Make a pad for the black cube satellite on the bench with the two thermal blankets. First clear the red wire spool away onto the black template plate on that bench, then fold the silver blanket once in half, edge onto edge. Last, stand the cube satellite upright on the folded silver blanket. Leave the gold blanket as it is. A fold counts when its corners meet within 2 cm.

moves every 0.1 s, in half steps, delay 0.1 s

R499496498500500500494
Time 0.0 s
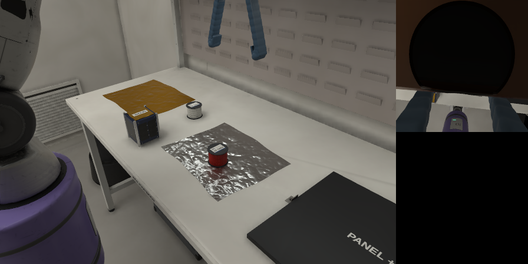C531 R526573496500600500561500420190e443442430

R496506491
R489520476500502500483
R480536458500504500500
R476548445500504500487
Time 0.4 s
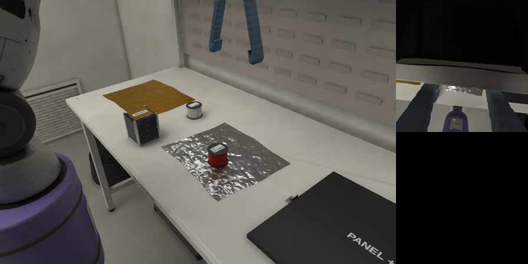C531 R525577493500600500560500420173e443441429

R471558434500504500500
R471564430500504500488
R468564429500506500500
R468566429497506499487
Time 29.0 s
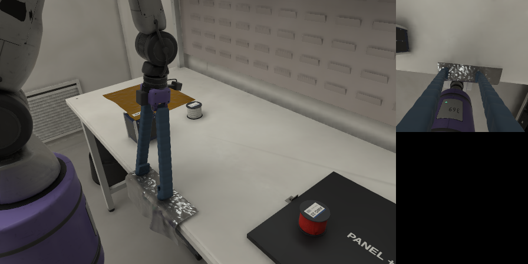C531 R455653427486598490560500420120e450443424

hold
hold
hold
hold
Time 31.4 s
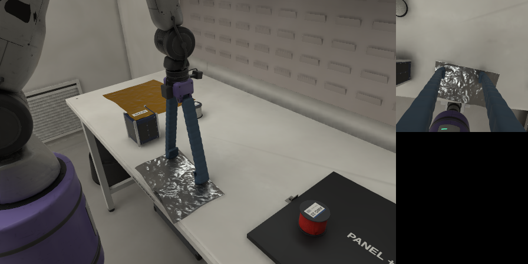C531 R483654448499600500560500420150e454447428

R548502535
R540502530
R533498524
R518482516
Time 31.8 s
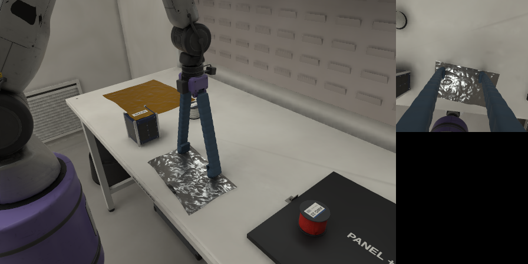C531 R492654455499600500560500420150e457449431

R506464504
R495442489
R490432478
R484424466
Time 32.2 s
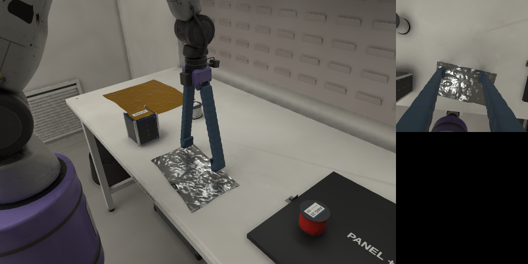C531 R493646455500600500560500420150e449443425

R481418456
R480416452
R480418452
R482426458
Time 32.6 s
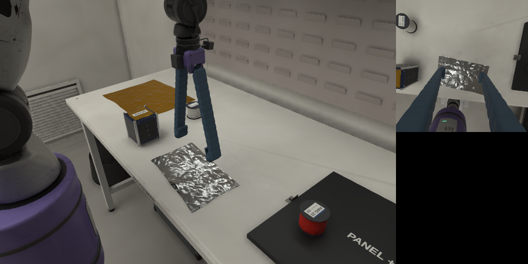C531 R490631447500600501560501420150e437435415

R482436462
R486450471
R491466482
R496482491
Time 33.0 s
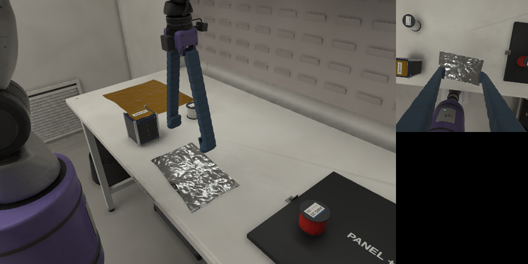C531 R486617438500600501560501420150e422428404

hold
hold
hold
R487498515
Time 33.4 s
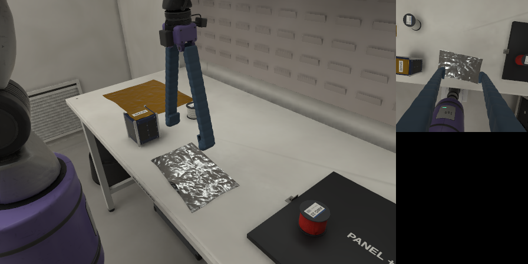C531 R486615438500600500560500420150e422428404

R472500535
R456500556
R444500569
R437500576
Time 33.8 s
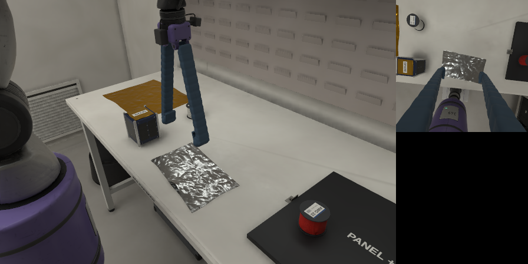C531 R479616447500600499560499420150e419428408

R432502581
R433502583
R433502583504498503500
R434500584
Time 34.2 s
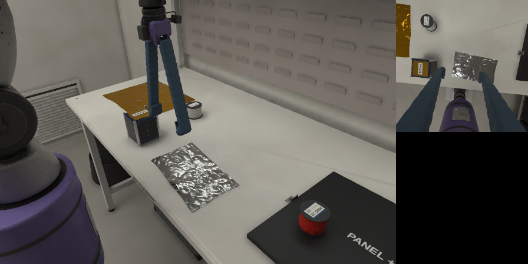C531 R467617462501600498560498420150e415428414

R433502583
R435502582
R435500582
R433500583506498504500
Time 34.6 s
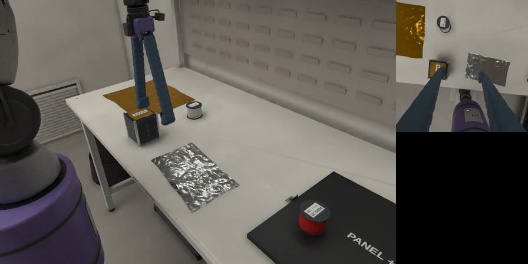C531 R452617482502600498561497421150e411430425

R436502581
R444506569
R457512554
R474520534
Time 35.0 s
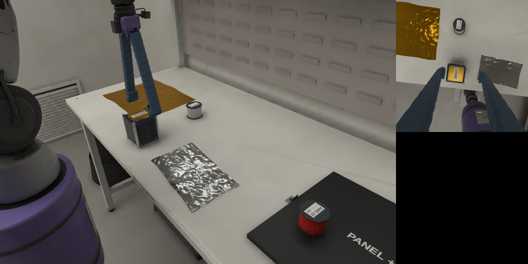C531 R440618496502600499562498421150e408432431

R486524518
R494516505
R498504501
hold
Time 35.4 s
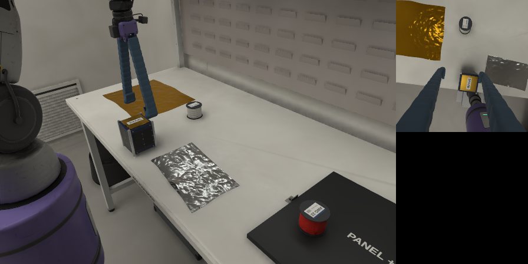C531 R436623501501600500562499421150e409434437

hold
R497498479
R493498457
R491496438500502500500
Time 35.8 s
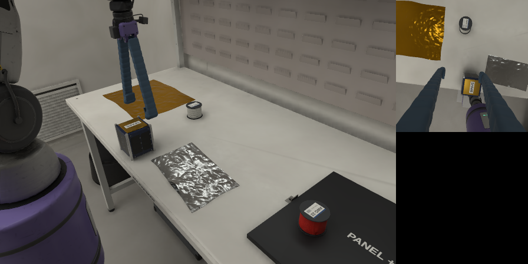C531 R436623498500600500562500421150e408433434

R489498430
R491502440498502501500
R492510455498502501500
R495524476497502499500
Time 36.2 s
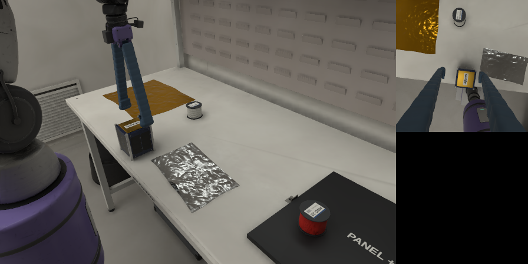C531 R434624485500600501560501420150e407430426

R498536492
R499542498
R500542500
R500536500
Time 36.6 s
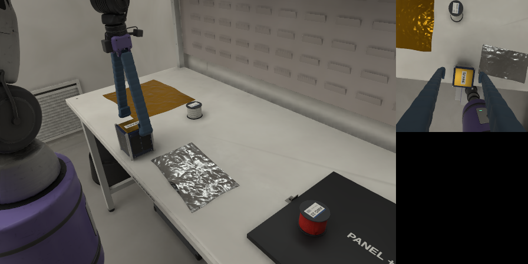C531 R434632483500600500560500420150e410433434

R499530498500500500460
R499518498500500500460
R500508500502500499460
R499500498502500499460
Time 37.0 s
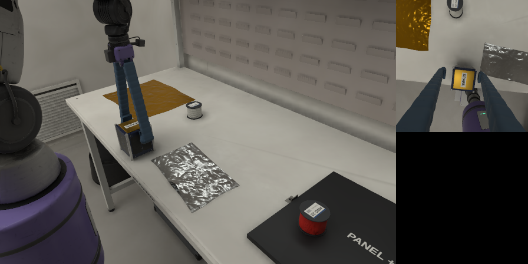C531 R434638483500600499560500420132e412435439

R498498501500500500474
R498498501500500500500
hold
hold
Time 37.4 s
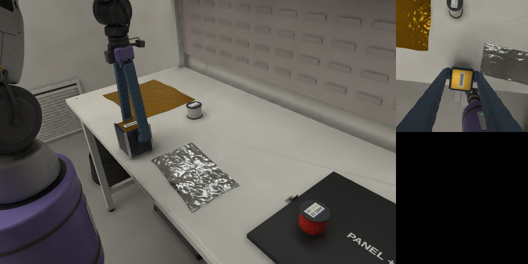C531 R434638483500600500560500420105e413435438

hold
R498484501
R500468500
R500452500
R500440500
